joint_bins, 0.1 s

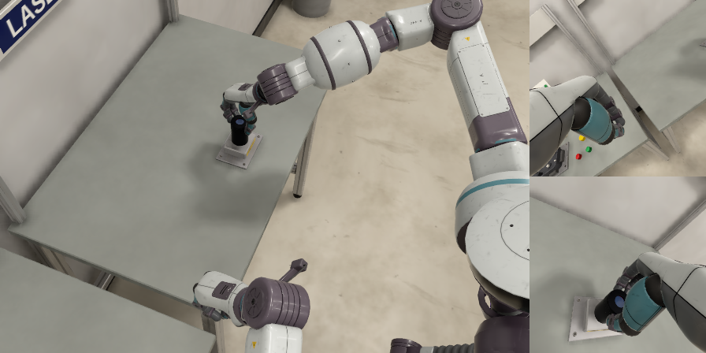R joints -18 116 37 107 64 -60 81, 752 -472 118, -1 1 -100, 85 -53 -1, 44, tips 21 24 153, 30 90 155, 6 88 154. L joints 118 53 -71 132 66 -87 64, 617 111 233, 1 -1 -100, -98 22 -1, 0, tips 21 -51 153, 30 -66 154, 6 -64 154. Torso joints 394. Camera 479 463 1243, 11 -56 -82, -97 -25 4

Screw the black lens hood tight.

123 138 130 122 137 108 161 64 128 128 128 128 128 128 128 128 128 128 128 128 128 128 128 128 0 128 128 128 128 128 128 128 128 128 128
